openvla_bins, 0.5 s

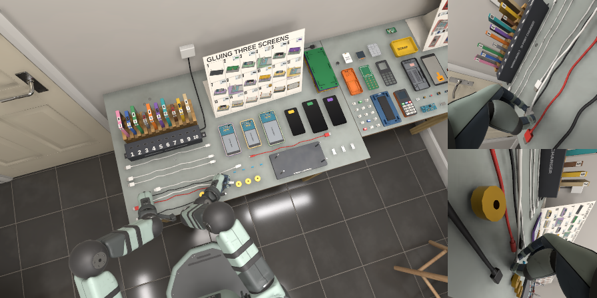R 18 144 1249, 65 14 75, -10 -96 26, 2, tips 12 30 105, 13 52 106, 5 37 63, -8 34 56. L -304 214 1191, -22 31 92, 28 93 -24, 5, tips 14 -27 104, 13 -51 105, 6 -38 53, -8 -36 47. Base. Camera 1253, 2 -26 -96

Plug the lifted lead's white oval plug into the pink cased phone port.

128 128 128 128 128 128 2 128 132 125 129 123 126 128 128 124 128 128 125 128 128 128 128 128 128 0 127 128 128 128 128 128 128 128 128 128 128 128 128 128 128
